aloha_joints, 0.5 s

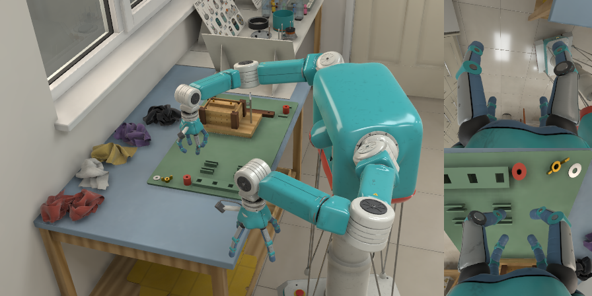R joints 72 40 -55 76 76 -98 114, 552 -207 116, 0 0 -100, 39 -92 0, 55, tips 0 -34 123, 34 0 123, 0 34 123, -34 0 123. L joints 66 92 -52 117 -77 93 -18, 384 397 217, 0 0 -100, 51 -86 0, 126, tips 0 73 123, 73 0 123, 0 -73 123, -73 0 123. Torso joints 405. Base. Camera 460 1419 1224, -1 -82 -57, -100 5 -6
[1.153, 1.608, -0.915, 2.036, -1.347, 1.615, -0.307, 1.00, 0.000, 0.073, 0.123, 0.073, 0.000, 0.123, 0.000, -0.073, 0.123, -0.073, 0.000, 0.123, 1.253, 0.690, -0.955, 1.318, 1.329, -1.710, 1.982, 0.43, 0.000, -0.034, 0.123, 0.034, 0.000, 0.123, 0.000, 0.034, 0.123, -0.034, 0.000, 0.123, 0.405, 0.000, 0.000, 0.000]

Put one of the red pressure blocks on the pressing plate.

[1.154, 1.608, -0.915, 2.036, -1.347, 1.615, -0.307, 1.00, 0.000, 0.073, 0.123, 0.073, 0.000, 0.123, 0.000, -0.073, 0.123, -0.073, 0.000, 0.123, 1.339, 0.453, -0.993, 1.023, 1.267, -1.652, 1.950, 0.43, 0.000, -0.034, 0.123, 0.034, 0.000, 0.123, 0.000, 0.035, 0.123, -0.034, 0.000, 0.123, 0.405, 0.000, 0.000, -0.001]
